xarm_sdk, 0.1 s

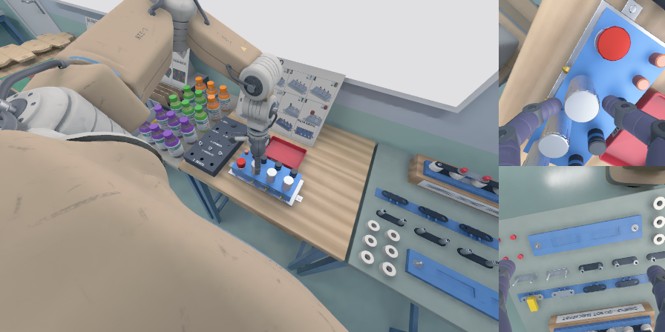R 452 -433 276, 0 0 -100, 0 100 0, 126, tips 0 -74 146, 0 74 147. L 343 283 73, 0 0 -100, 69 72 0, 39, tips 0 28 146, 0 -28 147. Base. Head 44 55. Camera 69 50 575, 41 40 -82, 70 -72 0
right.set_servo_cartesian([452.0, -432.6, 275.6, 180.0, -0.1, 180.0])
right.set_gripper_position(850)
right.move_thumb(0.0, -74.4, 146.1)
right.move_index(0.0, 73.6, 146.7)
left.set_servo_cartesian([342.7, 282.6, 72.6, -179.8, -0.1, 136.0])
left.set_gripper_position(264)
left.move_thumb(0.0, 28.0, 145.7)
left.move_index(0.0, -27.8, 146.6)
base.move(0.0, 0.0, 0.0)
head.move(44.1, 55.1)

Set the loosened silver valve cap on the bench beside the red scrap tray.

right.set_servo_cartesian([451.9, -432.5, 274.9, 180.0, -0.1, 180.0])
left.set_servo_cartesian([342.5, 282.7, 72.3, -179.8, -0.1, 108.5])
left.set_gripper_position(265)
left.move_index(0.0, -28.0, 146.6)
